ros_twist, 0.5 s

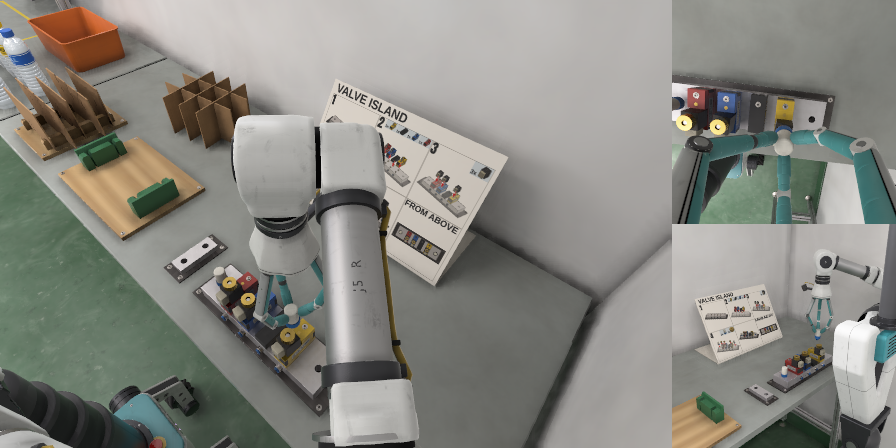R 395 -304 174, -1 0 -100, -39 -92 0, 17, tips 0 -14 199, 12 7 199, -14 8 199. Base. Camera 215 -532 696, 51 42 -75, 65 -76 2

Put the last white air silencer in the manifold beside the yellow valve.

twist: {linear: {x: -0.001, y: -0.081, z: -0.139}, angular: {x: 0.01, y: -0.01, z: 0.11}}
gripper: {position: 0.002}
thumb: {thumb_x: 0.000, thumb_y: 0.000, thumb_z: 0.000}
index: {index_x: 0.000, index_y: 0.000, index_z: 0.000}
middle: {middle_x: 0.000, middle_y: 0.000, middle_z: 0.000}
cmd_vel: {linear: {x: 0.000, y: 0.000}, angular: {z: 0.000}}
